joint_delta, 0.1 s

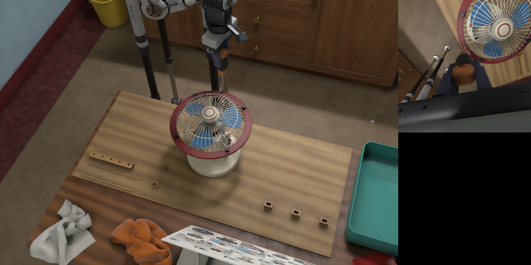R joints -96 105 58 103 -113 -116 -84, 546 285 374, 1 0 -100, 92 -39 1, 31. Torso joints 685. Base. Camera 1413 462 1297, -54 -17 -83, -19 98 -8

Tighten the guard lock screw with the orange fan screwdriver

R504499504495497494742469 B500500500
